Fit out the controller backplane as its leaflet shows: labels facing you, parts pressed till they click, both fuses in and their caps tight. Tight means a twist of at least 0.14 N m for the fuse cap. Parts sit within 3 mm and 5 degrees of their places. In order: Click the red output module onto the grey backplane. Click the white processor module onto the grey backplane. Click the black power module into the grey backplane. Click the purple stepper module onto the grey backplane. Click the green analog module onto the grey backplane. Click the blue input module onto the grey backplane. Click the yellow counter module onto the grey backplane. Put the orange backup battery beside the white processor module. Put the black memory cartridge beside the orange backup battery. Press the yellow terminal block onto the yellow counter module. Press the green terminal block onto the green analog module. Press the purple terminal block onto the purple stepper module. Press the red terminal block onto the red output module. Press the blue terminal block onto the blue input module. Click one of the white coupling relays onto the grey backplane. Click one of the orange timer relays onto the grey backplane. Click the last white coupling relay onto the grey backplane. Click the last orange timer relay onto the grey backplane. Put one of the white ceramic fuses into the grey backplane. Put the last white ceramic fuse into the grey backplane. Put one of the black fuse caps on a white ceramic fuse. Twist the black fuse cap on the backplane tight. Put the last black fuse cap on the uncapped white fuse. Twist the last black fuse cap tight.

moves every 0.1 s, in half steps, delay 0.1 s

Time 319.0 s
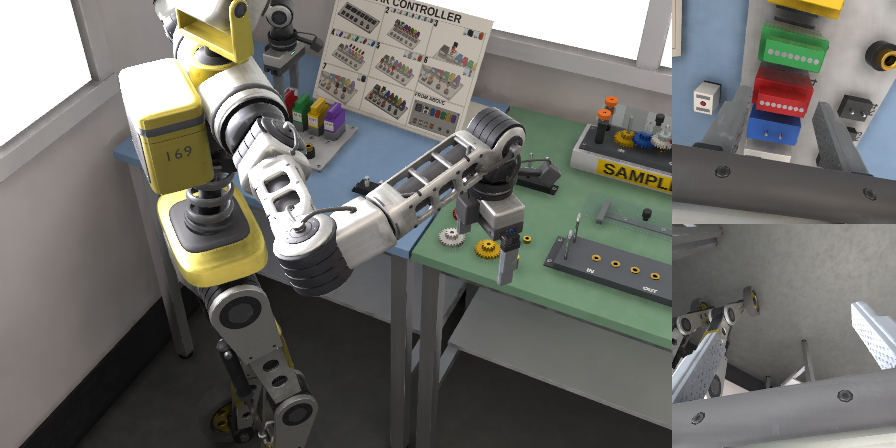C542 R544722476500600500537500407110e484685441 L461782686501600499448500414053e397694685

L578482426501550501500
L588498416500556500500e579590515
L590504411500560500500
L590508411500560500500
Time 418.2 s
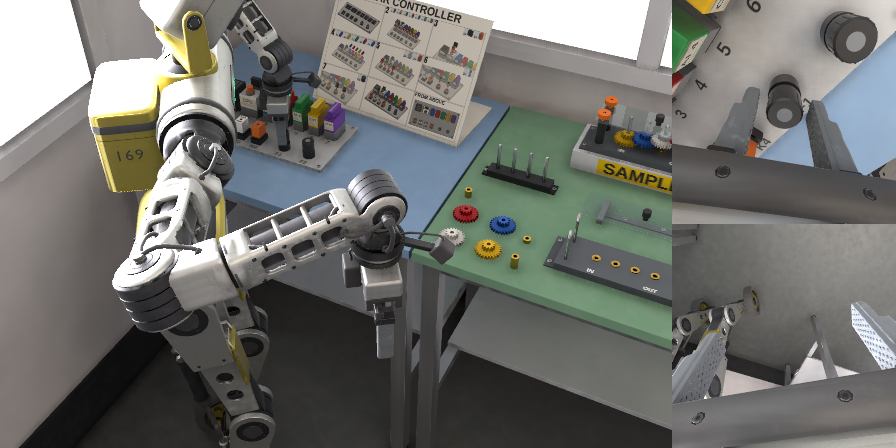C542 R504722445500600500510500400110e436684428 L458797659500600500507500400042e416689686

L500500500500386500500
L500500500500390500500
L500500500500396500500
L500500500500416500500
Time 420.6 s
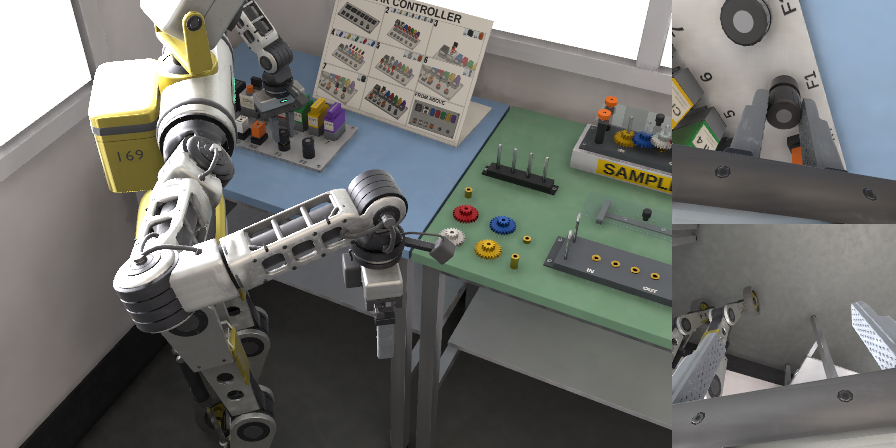C542 R504722445500600500510500400110e436685428 L458797659500600500406500465027e417688686

L499502502500616500500
L499502502500616500500
L499502502500614500500
L499502502500614500500
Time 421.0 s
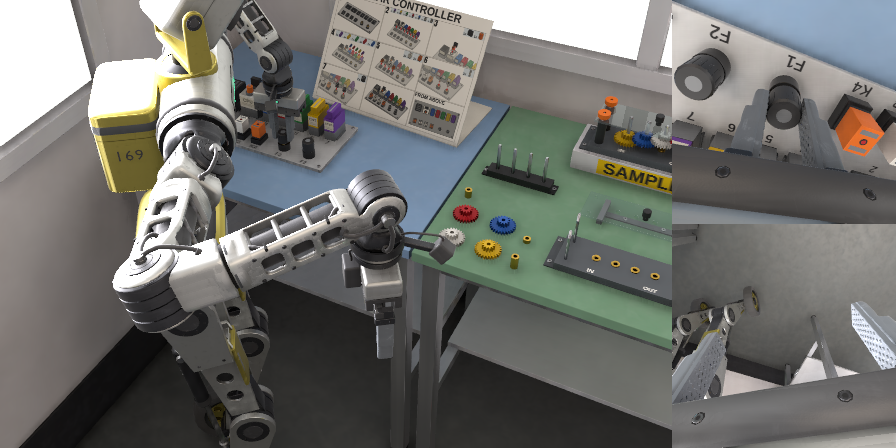C542 R504722445500600500510500400110e436684428 L458797659500600500411500547027e417688686

L499502502500614500500
L499502502500614500500
L499502502500616500500
L500502500500612500500
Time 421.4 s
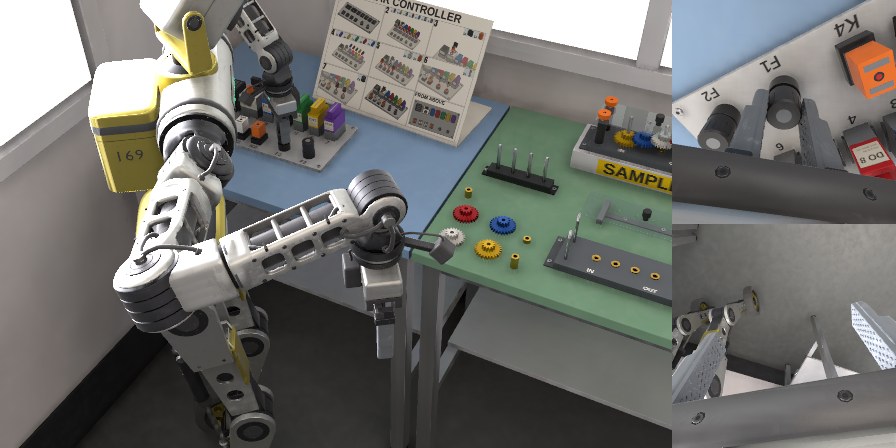C542 R504722445500600500510500400110e436684428 L458797659500600500475500597027e418687686

L500502500500604500500
L500500500500584500500e497500501
L500500500500556500500
L500500500500530500500
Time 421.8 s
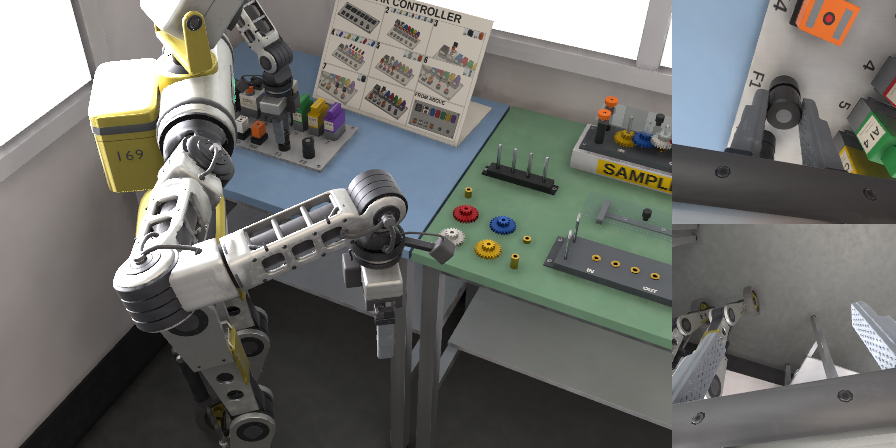C542 R504722445500600500510500400110e436684428 L458797659500600500542500591027e419687686

hold
hold
hold
L500500500500500500515
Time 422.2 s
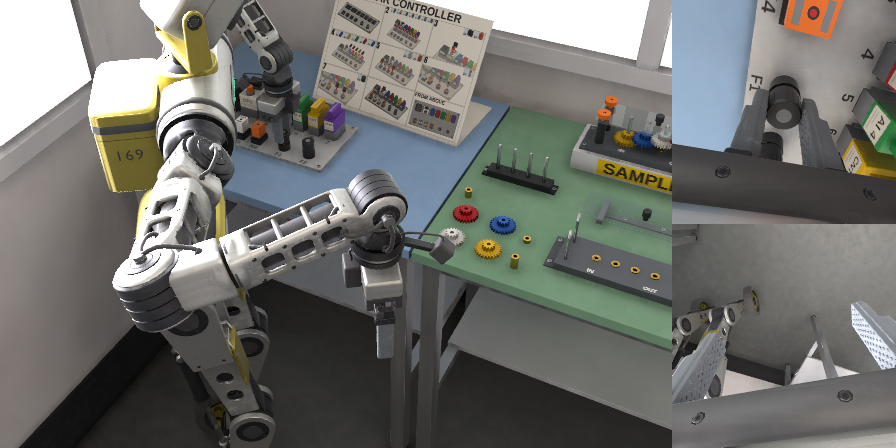C542 R504722445500600500510500400110e436684428 L458797659500600500549500587027e419687686

hold
hold
hold
L500500500500486500500
L499500502500458500500
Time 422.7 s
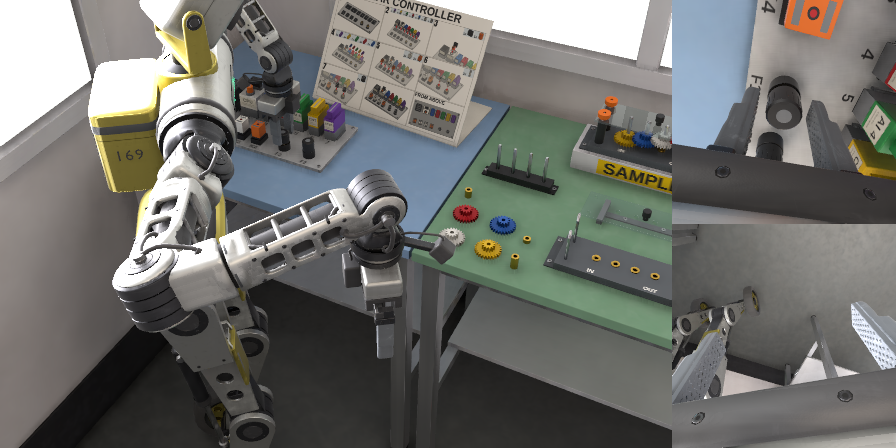C542 R504722445500600500510500400110e436684428 L458797659500600500549500587042e419687686

L499500502500428500500
L500500500500404500500
L500500500500390500500
L500500500500386500500
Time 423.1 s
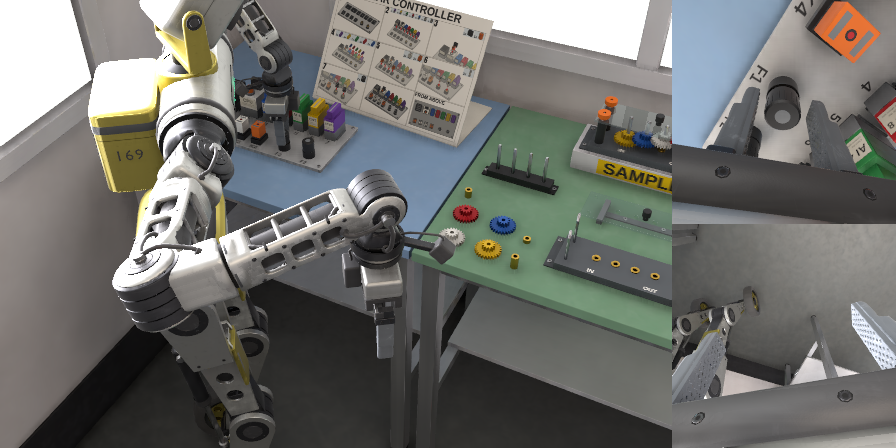C542 R504722445500600500510500400110e436684428 L458797660500600500504500600042e419687686

L500500500502384501500
L501500498500384500500
L501502498500386500500
L500500500500386500500
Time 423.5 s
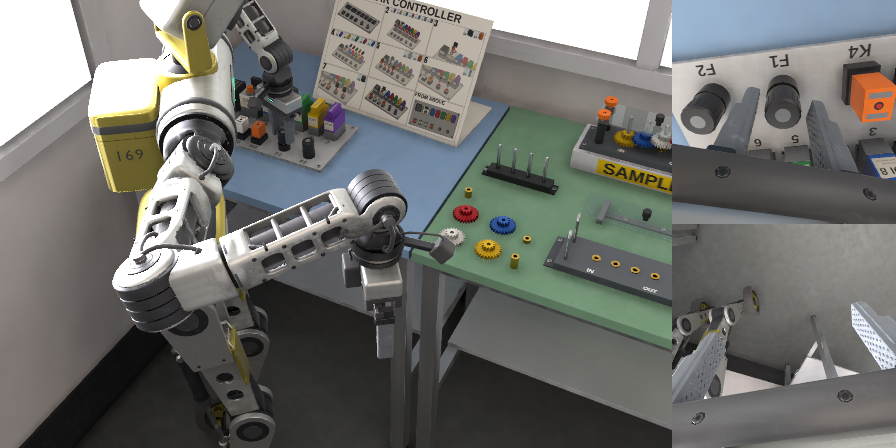C542 R504722445500600500510500400110e436684428 L458797659500600500428500569042e418687686

L500500500500384500500
L498500499500384500500
L500500500500386500500
L500500500500386500500
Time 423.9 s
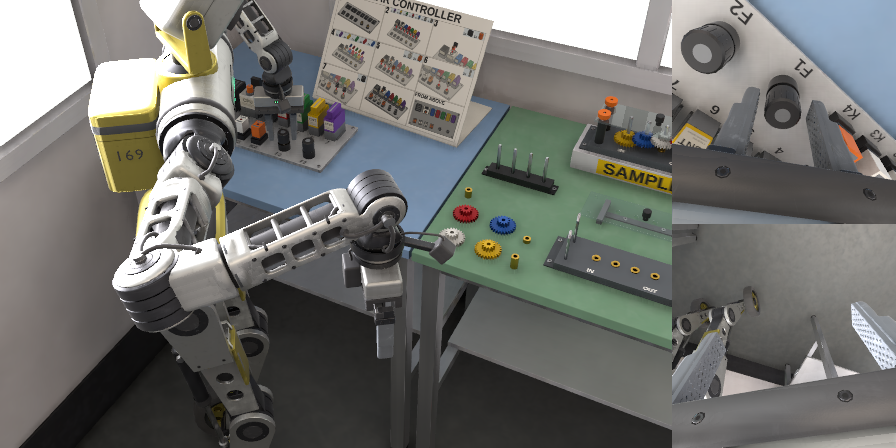C542 R504722445500600500510500400110e436684428 L458797659500600500400500492042e417688686

L500500500500384500500e494508499
L500500500500384500500
L500500500500384500500
L500500500500386500500
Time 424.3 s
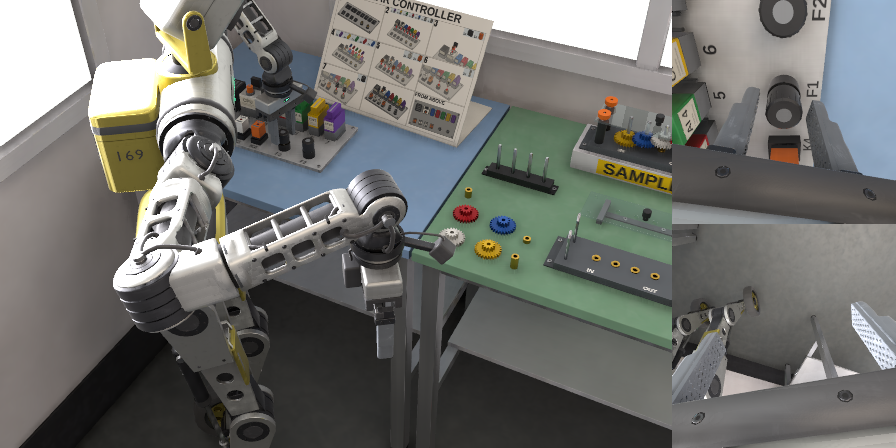C542 R504722445500600500510500400110e436684428 L458797659500600500440500420042e416689686

L500500500500386500500
L500500500500384500500
L500500500500384500500
L500500500500386500500
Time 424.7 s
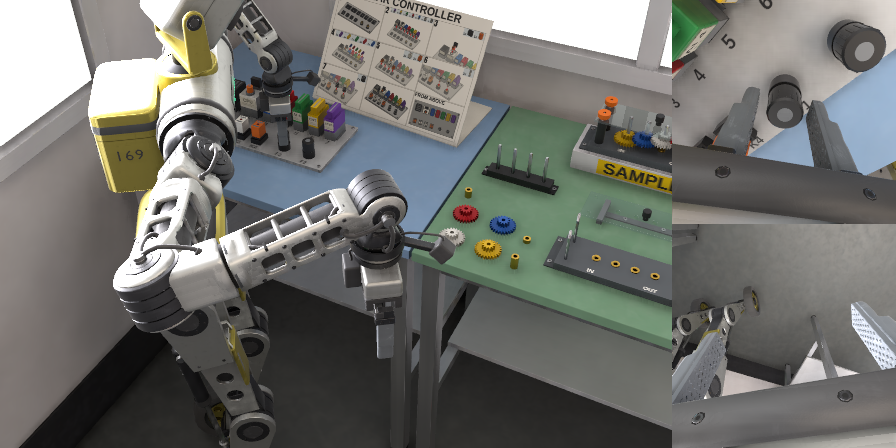C542 R504722445500600500510500400110e436684428 L458797660500600500519500402042e416689686

L500500500500390500500
L500500500500394500500
L500500500500414500500
L500500500500444500500
